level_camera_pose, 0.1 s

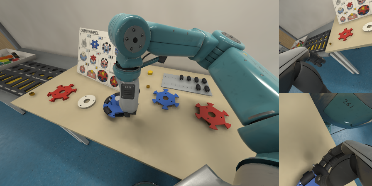R -29 268 221, -6 84 53, -10 53 -84, 20, tips 15 29 125, 24 64 125, 7 63 125. L -483 116 -60, 0 100 0, 38 0 -92, 96, tips 15 12 123, 21 -106 124, 4 -106 125. Base. Head -23 44. Camera 384, 0 70 72, 100 0 0
R493567305494584553490553416020t500500500i500500500m500500500 L379529235500600500538500408096t500500500i500500500m500500500 B500500500 E500500

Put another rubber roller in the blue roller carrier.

R484569298483582554503555417005t500505499i500499499m500498499 E501500
